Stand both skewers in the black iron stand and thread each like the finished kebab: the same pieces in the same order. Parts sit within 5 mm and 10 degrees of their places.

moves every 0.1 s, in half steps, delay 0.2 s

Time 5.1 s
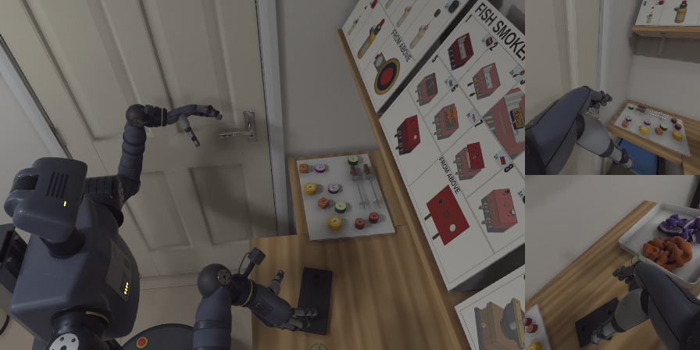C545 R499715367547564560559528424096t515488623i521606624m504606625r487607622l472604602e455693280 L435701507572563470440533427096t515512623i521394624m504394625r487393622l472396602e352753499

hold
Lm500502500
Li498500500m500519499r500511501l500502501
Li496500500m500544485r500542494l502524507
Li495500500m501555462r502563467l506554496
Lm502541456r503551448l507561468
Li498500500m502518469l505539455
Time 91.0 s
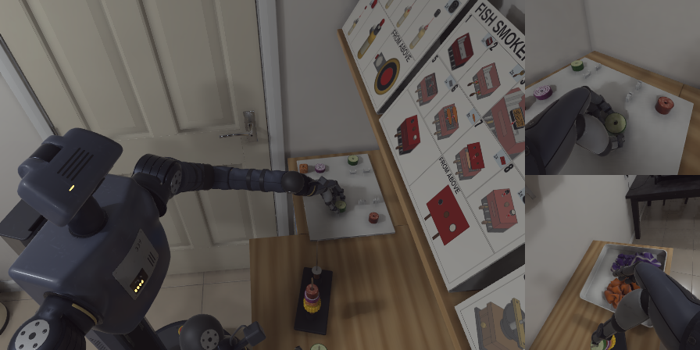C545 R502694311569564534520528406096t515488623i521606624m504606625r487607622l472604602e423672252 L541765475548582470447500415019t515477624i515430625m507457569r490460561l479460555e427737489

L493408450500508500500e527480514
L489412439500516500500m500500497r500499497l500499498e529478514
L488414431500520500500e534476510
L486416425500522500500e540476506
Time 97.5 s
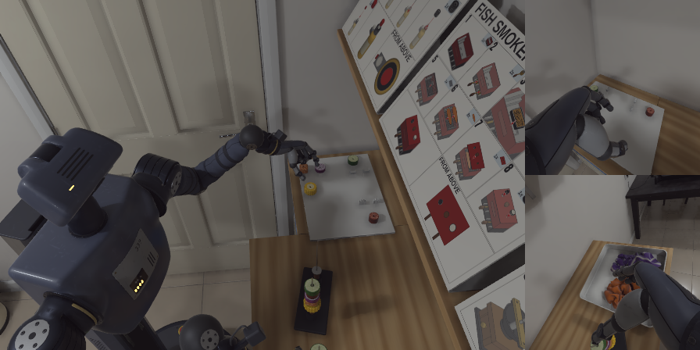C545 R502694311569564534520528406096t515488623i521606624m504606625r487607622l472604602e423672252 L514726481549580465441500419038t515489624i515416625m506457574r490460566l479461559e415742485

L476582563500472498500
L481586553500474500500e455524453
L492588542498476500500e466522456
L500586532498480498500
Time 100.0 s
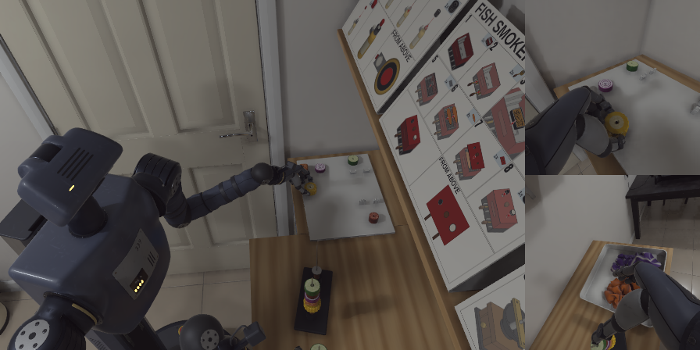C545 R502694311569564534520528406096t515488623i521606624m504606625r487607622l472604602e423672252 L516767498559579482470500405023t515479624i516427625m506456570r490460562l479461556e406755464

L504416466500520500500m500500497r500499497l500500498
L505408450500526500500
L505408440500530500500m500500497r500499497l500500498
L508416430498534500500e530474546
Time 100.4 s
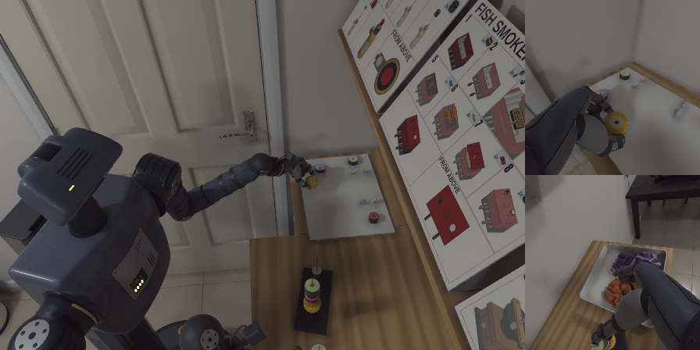C545 R502694311569564534520528406096t515488623i521606624m504606625r487607622l472604602e423672252 L517751493557579476460500408022t515479624i514427625m507456566r490459559l479460554e409751472

L508426424498536500500e534474544
L508434420500536500500t501484497m500499498r500499499l500499499e538476538
L509440416500538500500
L505442412500540500500
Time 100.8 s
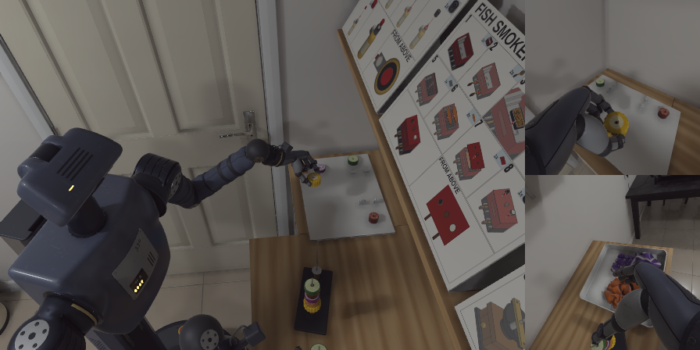C545 R502694311569564534520528406096t515488623i521606624m504606625r487607622l472604602e423672252 L518734477549578462439500421022t515479624i514427625m507456564r490459557l479459552e416746481

L501444408500540500500
L501452408498538500500
L503460406498538500500
L503466402500538500500
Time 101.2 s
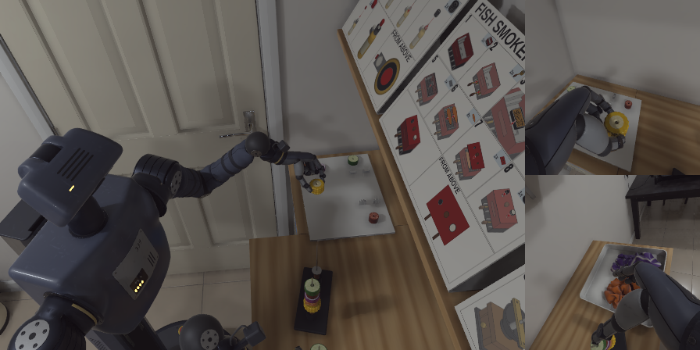C545 R502694311569564534520528406096t515488623i521606624m504606625r487607622l472604602e423672252 L519722457536579450419501442023t515479624i514427625m507455563r490458556l478459551e427740486

L502468400500538500500
L496474396498536500500
L492482391498532500500
L490488393498528500500
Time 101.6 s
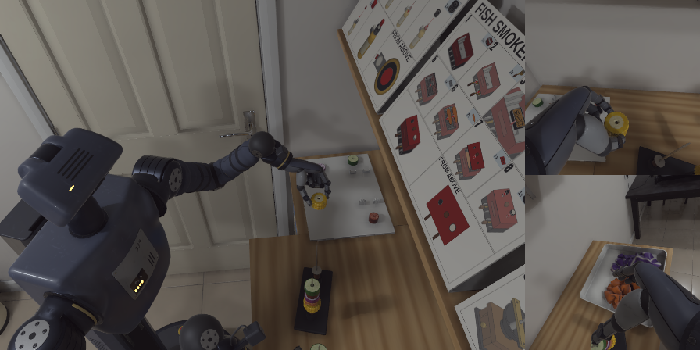C545 R502694311569564534520528406096t515488623i521606624m504606625r487607622l472604602e424672252 L518714435521579442406501467023t515479624i514427625m507455562r490458556l478459551e440735487

L489490401498524500500
L494496422498518500500
L499502446498510500500t500484496r499499499
L501504474498504500500
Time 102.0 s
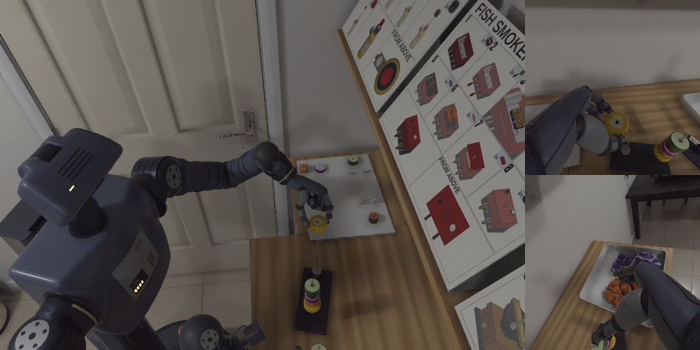C545 R502694311569564534519528406096t515488623i521606624m504606625r487607622l472604602e424672252 L515712413509579439401500486023t515479624i514427625m507455562r490458556l478459551e452733482

L500500492
hold
L500500500
L500502500
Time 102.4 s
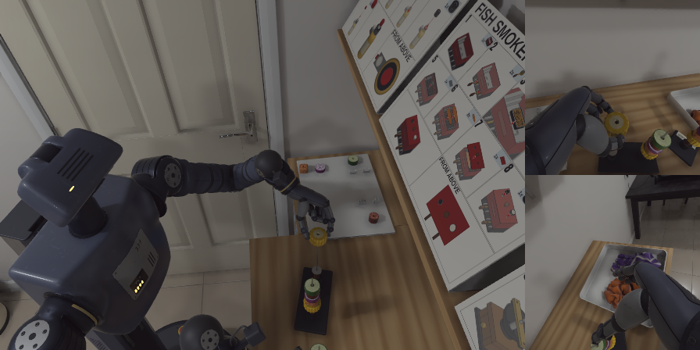C545 R502694311569564534520528406096t515488623i521606624m504606625r487607622l472604602e423672252 L515713408507579439401500489023t514479624i514427625m507455562r489457556l478458551e454733480

L500510502
L498520502
L496534500
L498546498
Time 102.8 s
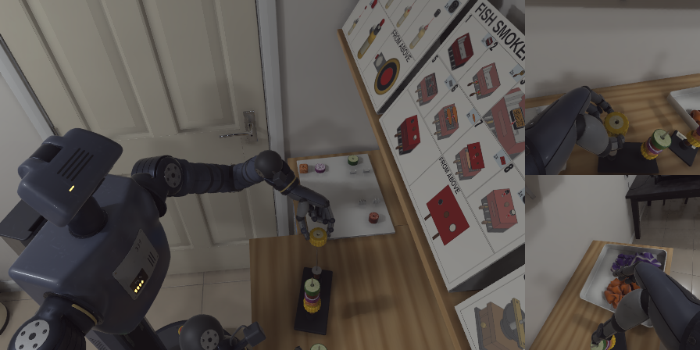C545 R502694311569564534520528406096t515488623i521606624m504606625r487607622l472604602e423672252 L515714408507579439401500489023t514479624i514427625m507455562r489457556l478458551e451734481

L498566500
L498582504
L500590504
L502590502500500498500
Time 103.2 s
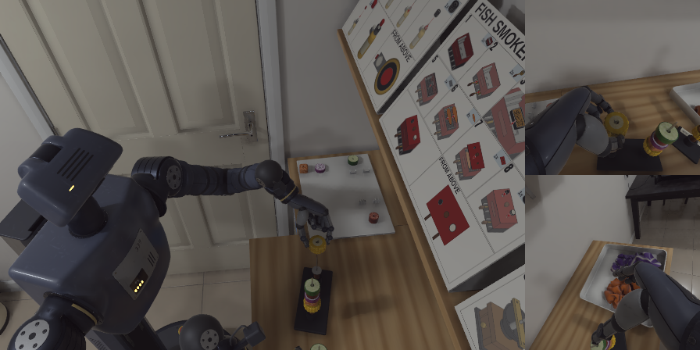C545 R502694311569564534520528406096t515488623i521606624m504606625r487607622l472604602e423672252 L515729408507579438401500490023t514479624i514427625m507455562r489457556l478458551e441740481

L500580498
L500568498t500488498i502513498
L500550498t500496499i501504499
L500532500t500501500i500499500
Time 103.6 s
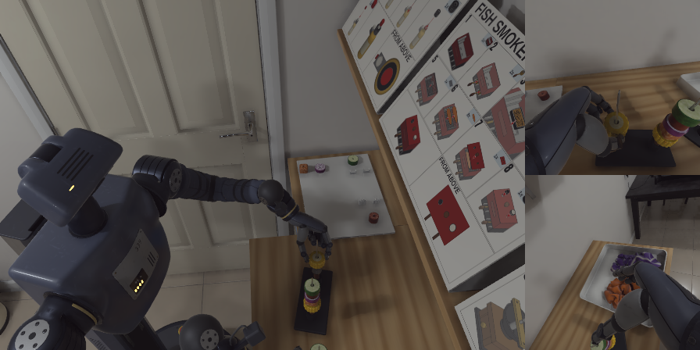C545 R502694311569564534520528406096t515488623i521606624m504606625r487607622l472604602e423672252 L515745408507578438401501490023t514479624i514427625m507455562r489457556l478458551e429745480

L498516500t501502500i500498500
Lt501503500i500497500
Lt500504500i500496500
L500500500t500509500i500492500m500501505r500502504l500501502
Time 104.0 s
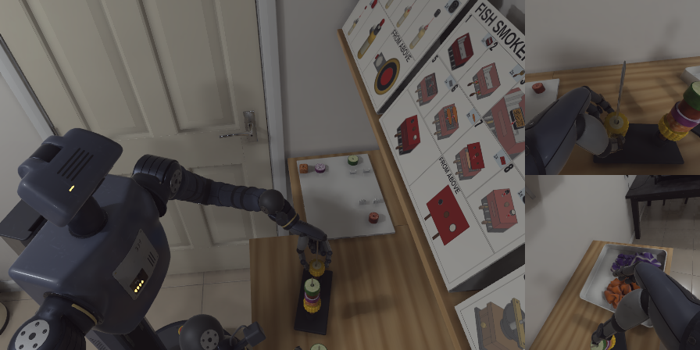C545 R502694311569564534520528406096t515488623i521606624m504606625r487607622l472604602e423672252 L515751408507578438401501490026t514481624i515424625m507455562r489457556l478458551e427746479

Li500494500m500502507r500501503l501502505
Lm500501509r500502507l500501504
Lm500500506r500501504
L500500504m500499504l500500502
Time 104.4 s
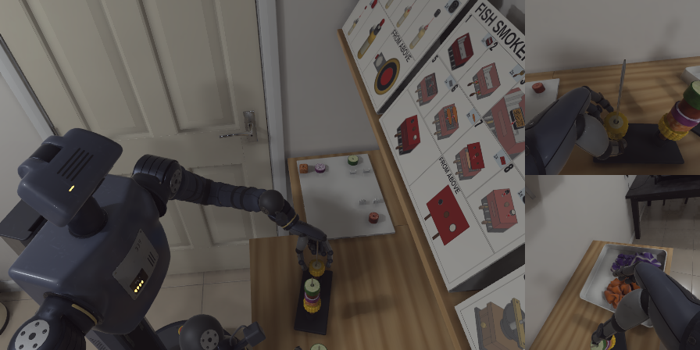C545 R502694311569564534520528406096t515488623i521606624m504606625r487607622l472604602e423672252 L515751408507579438401501489037t514489624i515417625m507457568r490459559l478460554e427746479

L497502522500496500500m500499502r500500502
L493504546500490500500m500500502
L490504574500482500500r500500502l501500502
L489504594500476500500r500500502
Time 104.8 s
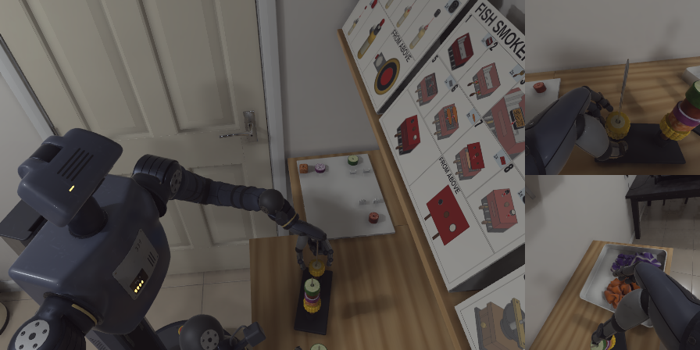C545 R502694311569564534520528406096t515488623i521606624m504606625r487607622l472604602e423672252 L515751413509579439401501486039t515490624i515417625m507456574r490460563l478460557e423745481

L486504601498470500500r500500502
L486504603498466500500l500500501
L484502601500464500500
L484498599500462500500t500496500i500504500l500501501
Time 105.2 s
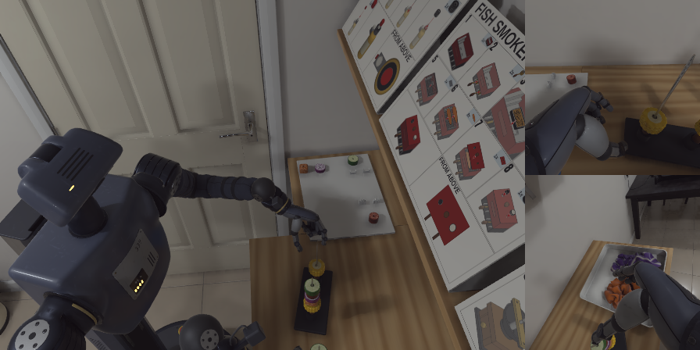C545 R502694311569564534520528406096t515488623i521606624m504606625r487607622l472604602e423672252 L512752435522578441406501465039t515490624i515417625m507457574r490460566l478460559e408742485

L487500593500462500500t501495500i501505500m500500499
L491502588500462500500t500497500i500503500m499500500
L493504586500462500500t501495500i501505500
L493502586500462500500t501489499i501511499m500500497r500500497l501499498
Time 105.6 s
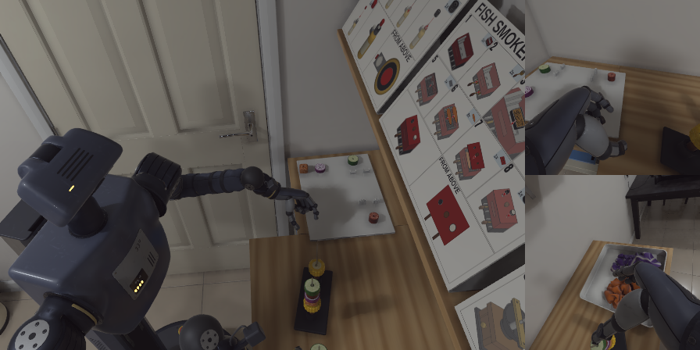C545 R502694311569564534520528406096t515488623i521606624m504606625r487607622l472604602e423672252 L510752456538578450420501440033t515486624i515421625m506457574r490460566l478461560e397743481

L493500588500462500500t500500501i500499500m501500500r501500500l501500500
L493500588500464500500r500500501
L491502590500464500500t499506501m500500502e497506488
L491502592500462500500e501506488
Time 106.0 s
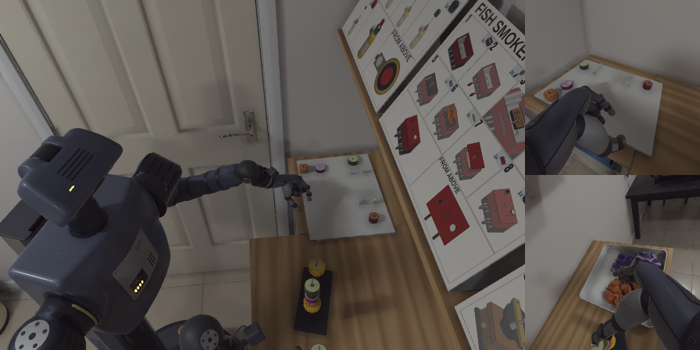C545 R502694311569564534520528406096t515488623i521606624m504606625r487607622l472604602e423672252 L509752473549577460437500422026t515482624i516425625m506457573r490460565l479461559e394746476

L491506594500462500500e507510486
L491510596500462500500e513512489
L489514598500464500500e515510491
L491516598500466500500e518508493
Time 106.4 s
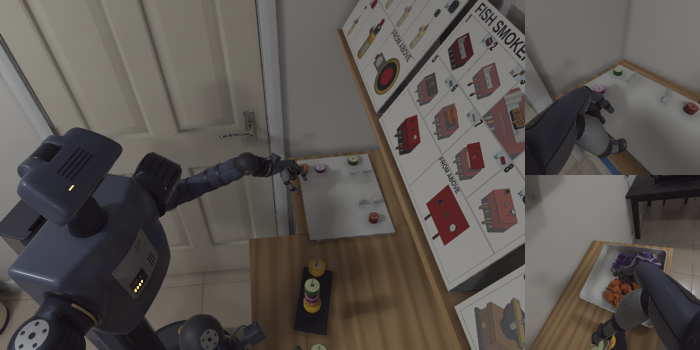C545 R502694311569564534520528406096t515488623i521606624m504606625r487607622l472604602e423672252 L507754497559577477464500407032t515486625i515421625m506457574r490460566l479461560e395748474

L493520596502468500500e520504499
L495520590502474500500
L498518572500482500500
L503514548500488500500
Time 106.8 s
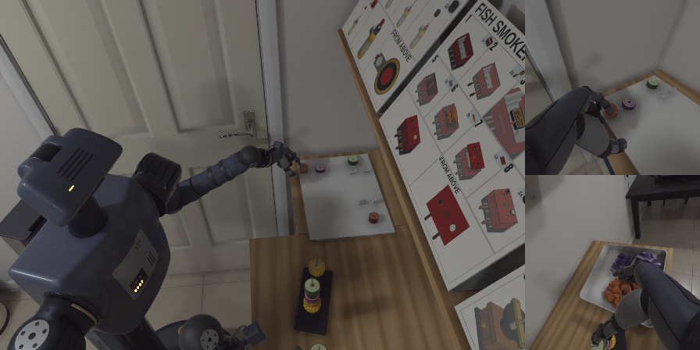C545 R502694311569564534520528406096t515488623i521606624m504606625r487607622l472604602e423672252 L506757516563577490484500401032t515486625i515421625m506457574r490460566l479461560e399748474

L503506524
L500502506
hold
hold
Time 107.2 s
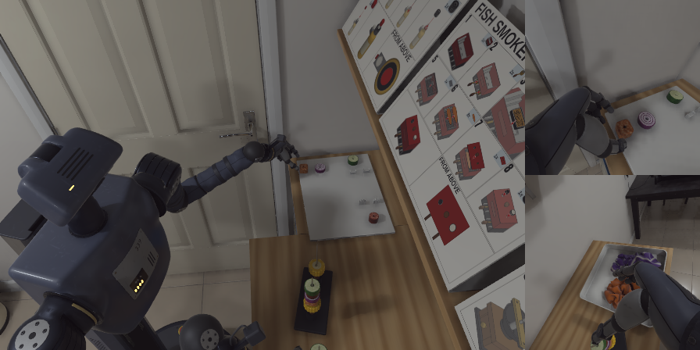C545 R502694311569564534520528406096t515488623i521606624m504606625r487607622l472604602e423672252 L506760525563577494491500400032t515486625i515421625m506457574r490460566l479461560e402749475

L510512497
L522522495500498500500
L528530496
L526532497t500493499i500504500
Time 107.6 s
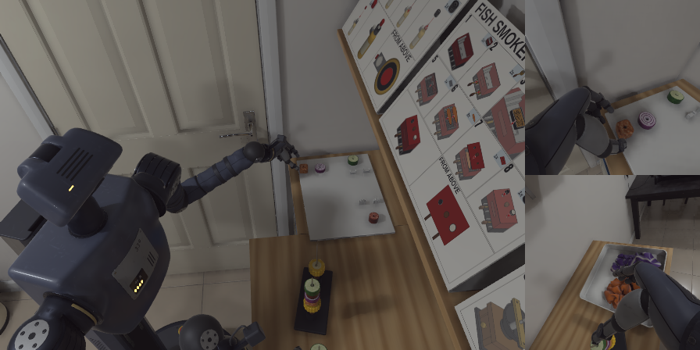C545 R501694311569564534520528406096t515488623i521606624m504606625r487607622l472604602e423672252 L507761525563577495492500400032t515486625i515421625m506457574r490460566l479461560e404749474

L514526499t500485499i500512500
L504518498
Lt500490500i500511500
Lt500498499i500503499m500500499r500500499
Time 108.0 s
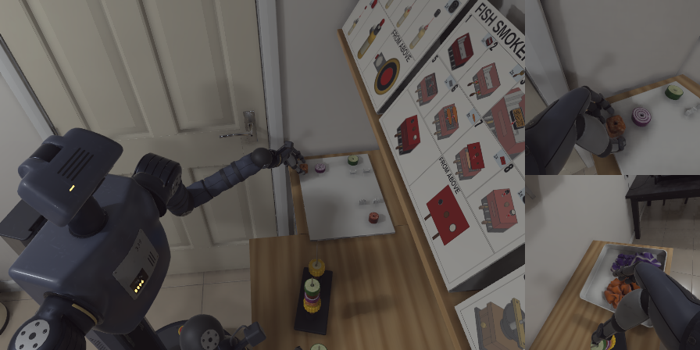C545 R502694311569564534520528406096t515488623i521606624m504606625r487607622l472604602e423672252 L512767524563577495492500400019t515477624i515428625m506457574r490460566l479461560e406751472

Lt501493498i501509498m500500497r500500497l500500498
Lt501486496i502515496
L500496500t501485496m500500497r500500497l501500497
L500478498500502500500t501483496i502516496m500500497r500500497l501499497
